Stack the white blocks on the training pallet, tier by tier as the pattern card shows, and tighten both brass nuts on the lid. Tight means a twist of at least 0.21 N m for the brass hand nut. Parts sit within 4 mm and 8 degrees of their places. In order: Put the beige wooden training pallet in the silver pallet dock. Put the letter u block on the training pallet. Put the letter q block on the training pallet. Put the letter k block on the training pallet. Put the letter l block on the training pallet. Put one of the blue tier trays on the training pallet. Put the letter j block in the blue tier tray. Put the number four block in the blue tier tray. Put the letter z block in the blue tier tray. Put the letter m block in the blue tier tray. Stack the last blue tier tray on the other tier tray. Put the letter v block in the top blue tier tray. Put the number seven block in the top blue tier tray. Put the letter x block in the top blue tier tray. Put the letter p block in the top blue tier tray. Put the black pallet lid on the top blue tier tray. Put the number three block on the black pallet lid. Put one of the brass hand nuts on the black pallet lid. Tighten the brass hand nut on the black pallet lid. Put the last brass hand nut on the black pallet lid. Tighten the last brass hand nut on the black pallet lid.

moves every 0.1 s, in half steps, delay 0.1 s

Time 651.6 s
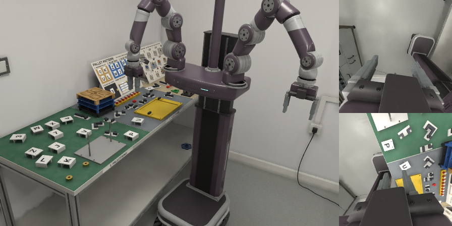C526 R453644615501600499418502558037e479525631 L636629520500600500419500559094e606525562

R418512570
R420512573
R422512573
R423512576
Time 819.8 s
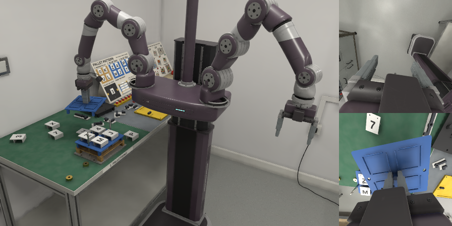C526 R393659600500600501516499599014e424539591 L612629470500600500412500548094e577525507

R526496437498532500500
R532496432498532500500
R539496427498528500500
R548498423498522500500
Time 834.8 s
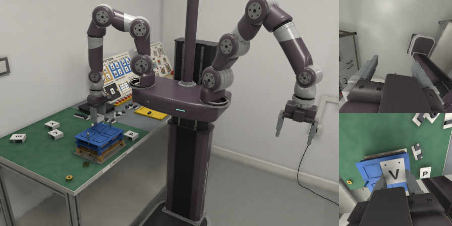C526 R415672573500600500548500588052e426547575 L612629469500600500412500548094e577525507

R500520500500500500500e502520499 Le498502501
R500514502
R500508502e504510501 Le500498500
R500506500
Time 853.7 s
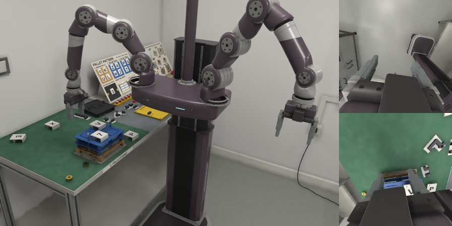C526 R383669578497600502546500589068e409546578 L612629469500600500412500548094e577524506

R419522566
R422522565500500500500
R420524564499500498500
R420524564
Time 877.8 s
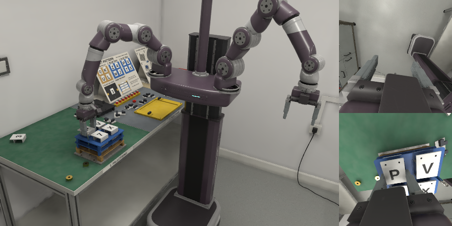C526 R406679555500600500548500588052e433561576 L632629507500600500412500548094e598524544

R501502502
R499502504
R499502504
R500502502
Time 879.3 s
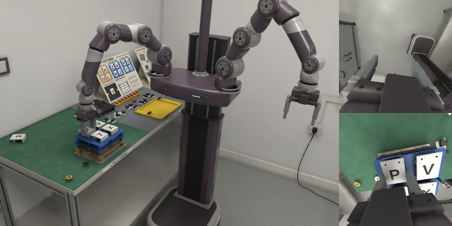C526 R406680556500600500548500588052e433561576 L632629507500600500412500548094e598524544

R501500502500500500510
hold
hold
R500496502
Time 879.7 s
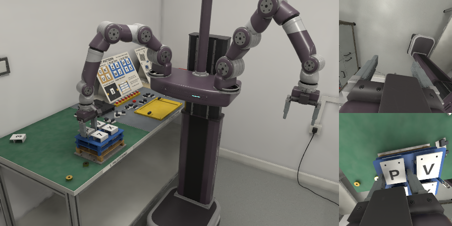C526 R406680556500600500548500588062e433562576 L632629507500600500412500548094e598524544

R500490502
R501482502
R501468502
R501456502
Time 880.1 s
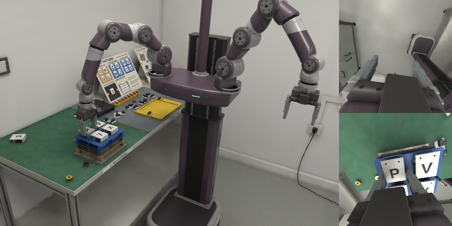C526 R406678556500600500548500588062e434560576 L632629507500600500412500548094e598524544

R501452502
R500454502
R500466502
R498478501
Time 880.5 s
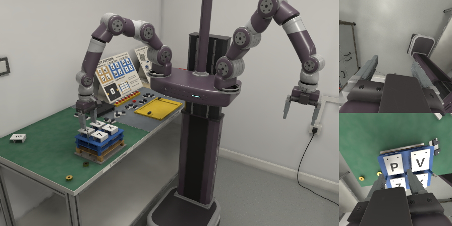C526 R406668556499600500548500588062e437553578 L632629507500600500412500548094e598524544

R500490502
hold
hold
R498500508500500500472
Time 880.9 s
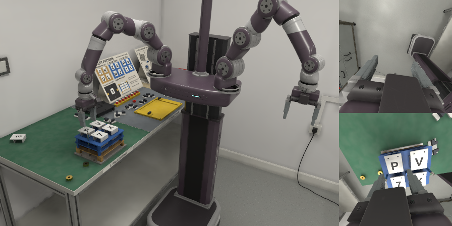C526 R406666556500600500548500588062e437551579 L632629507500600500412500548094e598524544

R496498517
R490498532
R484498548
R479496567
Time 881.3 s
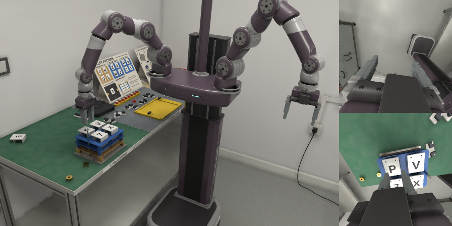C526 R404666562500600500548500588034e436550583 L632629507500600500412500548094e598524544

R476498580
R473500592
R471502600500502500500
R470504602500504500500
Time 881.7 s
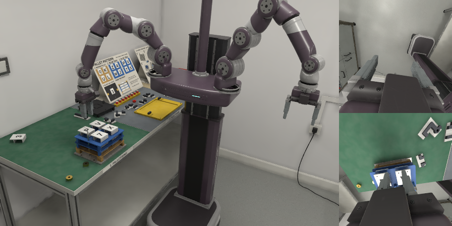C526 R399666578500600500548500588034e433549591 L632629507500600500412500548094e598524544

R471506600502504500500
R473508600502504500500
R475512601502504500500
R474514603502504500500
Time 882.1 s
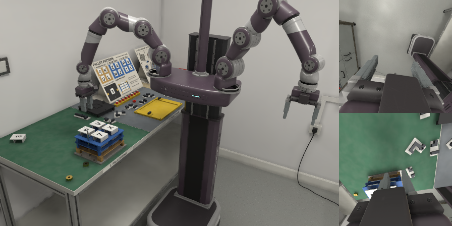C526 R394668599500600499551501586034e428550604 L632629507500600500412500548094e598524544

R474514605502504500500
R476514605502506500500
R476516603
R476514603502504500500
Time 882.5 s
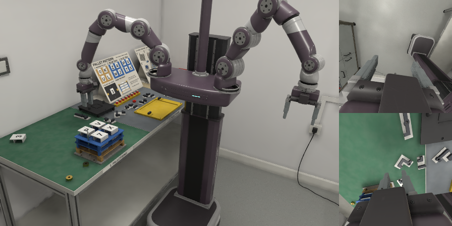C526 R388671621500600499554501584034e424553618 L632629507500600500412500548094e598524544

R477514601502504500500
R477516601502504500500
R474516603502504500500
R474516603
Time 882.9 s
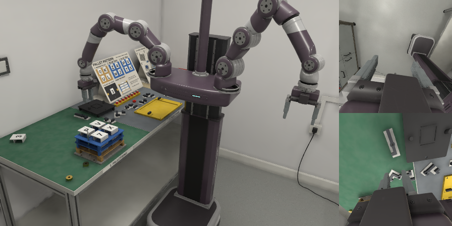C526 R383675646500600499556501583034e421561636 L632629507500600500412500548094e598524544

R476520597
R479534583
R483548566
R490552539
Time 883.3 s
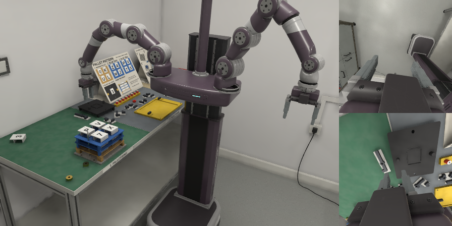C526 R379681662501600499556501583034e420568644 L632629507500600500412500548094e598524544

R494548515
R497536503
R500522500
R500510498
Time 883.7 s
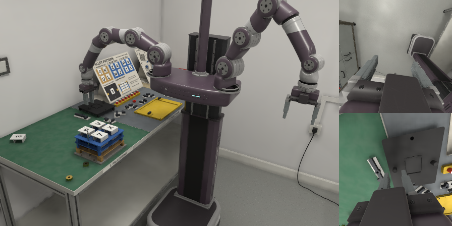C526 R378690666500600500556500583034e418580648 L632629507500600500412500548094e598524544

hold
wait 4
R500498498
R501498496
hold
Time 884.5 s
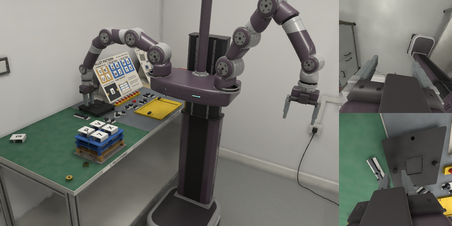C526 R378691666500600500556500583034e418580648 L632629507500600500412500548094e598524544

hold
hold
R500500500
R500502500
R500506502
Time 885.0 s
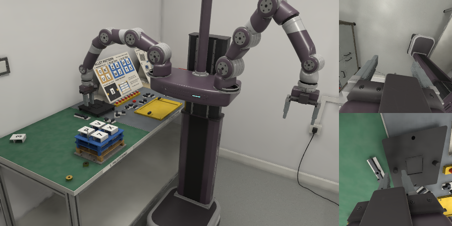C526 R378691665500600500556500583034e418580648 L632629507500600500412500548094e598524544

R500510502
R500516502
R500518500
R498518500
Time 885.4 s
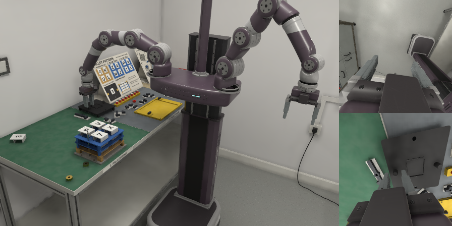C526 R377694666500600500556500583034e418582648 L632629507500600500412500548094e598524544

R500518500
R500516500
R500512498
R500508498
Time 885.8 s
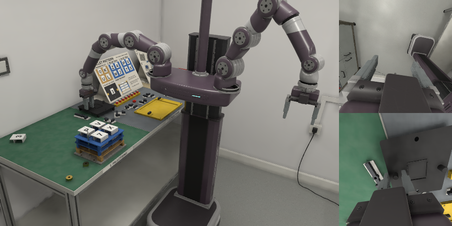C526 R377698666500600500556500583034e417587648 L632629507500600500412500548094e598524544

R500504500
hold
hold
R502498499500500500466
hold
